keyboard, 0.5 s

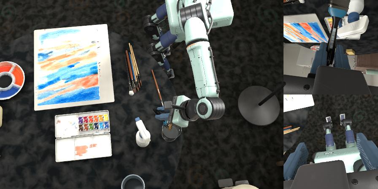R -132 950 904, 0 100 0, -11 0 99, 94. L 78 1026 292, -60 79 15, -24 0 -97, 18. Camera 1292, 1 94 33, 100 -1 0

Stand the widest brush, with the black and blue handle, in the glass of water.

L> d9 f60 s2 x18
